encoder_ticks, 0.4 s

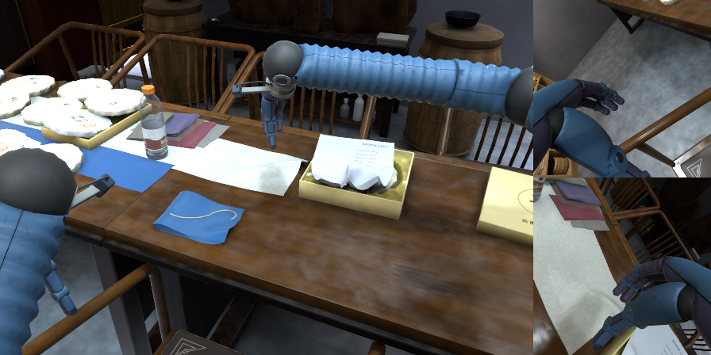R joints 47 76 -41 100 45 -89 79, 672 -710 148, -1 1 -100, 48 -88 -2, 59, tips 15 4 143, 23 78 142, 6 78 142, -11 79 138. L joints 67 12 -59 95 30 -99 60, 776 -96 181, 0 0 -100, -100 0 0, 116, tips 15 27 139, 23 -111 142, 6 -111 142, -11 -111 137. Torso joints 338. Camera 312 160 652, 33 -77 -55, -92 -39 0
2585,2915,1581,3183,2561,1039,2943,59,15,4,143,23,78,142,6,78,142,-11,79,138,2814,2187,1378,3133,2386,923,2728,116,15,27,139,23,-111,142,6,-111,142,-11,-111,137,338

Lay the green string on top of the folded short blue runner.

2635,2913,1577,3183,2575,1025,2891,60,15,4,143,23,78,142,6,79,142,-11,79,138,2814,2187,1378,3133,2386,923,2728,116,15,27,139,23,-111,142,6,-111,142,-11,-111,137,337
